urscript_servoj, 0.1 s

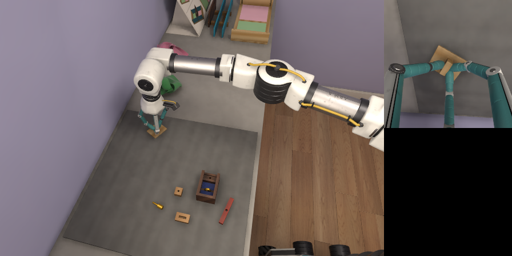R joints 97 32 -96 25 -89 83 120, 780 -414 32, 9 -8 -99, 60 80 0, 7, tips 0 -13 199, 5 7 198, -6 7 197. Torso joints 281. Camera 548 173 846, 9 -59 -80, -99 -11 -3
servoj([1.6908, 0.5600, -1.6698, 0.4432, -1.5536, 1.4462, 2.1026])
rq_move(244)
set_thumb([0.000, -0.013, 0.199])
set_index([0.005, 0.007, 0.198])
set_middle([-0.006, 0.007, 0.197])
set_torso([0.281])

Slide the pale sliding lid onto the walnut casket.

servoj([1.6949, 0.5609, -1.6700, 0.4459, -1.5540, 1.4500, 2.1042])
rq_move(255)
set_thumb([0.000, -0.001, 0.195])
set_index([-0.003, -0.002, 0.194])
set_middle([0.002, -0.002, 0.193])
